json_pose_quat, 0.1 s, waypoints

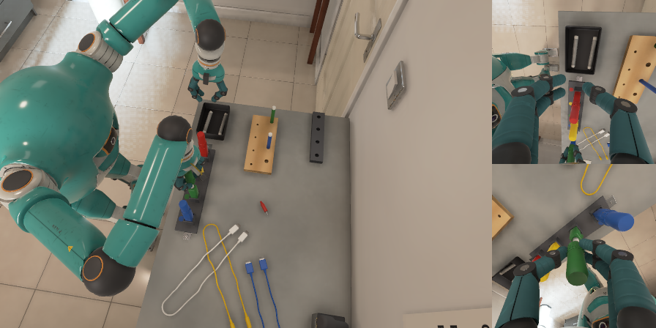R 441 -90 156, 0 0 -100, -56 -83 0, 16, tips 0 -17 144, 12 15 145, -12 17 146. L 435 174 195, -13 0 -99, 99 0 -13, 25, tips 0 22 145, 12 -20 146, -12 -21 146. Base. Camera 639 -433 948, -6 46 -89, 99 15 2
{"right": {"position": [0.441, -0.090, 0.156], "rotation": [0.001, -0.956, 0.292, -0.001], "gripper": 0.016, "thumb": [0.000, -0.017, 0.144], "index": [0.012, 0.015, 0.145], "middle": [-0.012, 0.017, 0.146]}, "left": {"position": [0.435, 0.174, 0.195], "rotation": [0.045, -0.704, -0.707, 0.045], "gripper": 0.025, "thumb": [0.000, 0.022, 0.145], "index": [0.012, -0.020, 0.146], "middle": [-0.012, -0.021, 0.146]}, "base": [0.000, 0.000, 0.000]}

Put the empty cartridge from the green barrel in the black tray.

{"right": {"position": [0.443, -0.100, 0.180], "rotation": [0.001, -0.956, 0.292, -0.002], "gripper": 0.000, "thumb": [0.000, 0.000, 0.137], "index": [0.012, 0.005, 0.141], "middle": [-0.012, 0.001, 0.139]}, "left": {"position": [0.436, 0.174, 0.195], "rotation": [0.045, -0.704, -0.707, 0.046], "gripper": 0.024, "thumb": [0.000, 0.021, 0.145], "middle": [-0.012, -0.021, 0.147]}}
